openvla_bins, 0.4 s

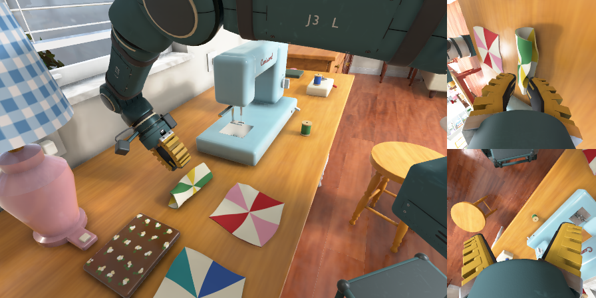R 342 -264 547, 4 84 54, -96 18 -21, 87. L -107 31 579, 59 78 22, -58 22 78, 21. Camera 402, -4 -84 -54

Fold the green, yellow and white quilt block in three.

128 128 128 128 128 128 254 129 123 123 117 74 121 81
